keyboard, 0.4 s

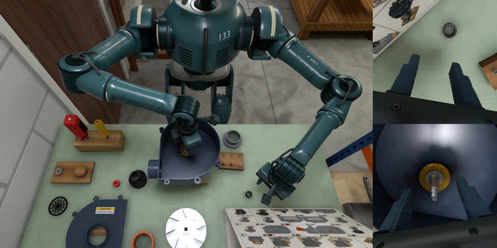R -3 663 300, 0 100 0, 42 0 -91, 59. L 281 781 180, 0 100 0, -62 0 79, 43. Base. Camera 1635, -1 87 50, 100 1 0

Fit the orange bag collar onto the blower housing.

R> a10 r41 e1
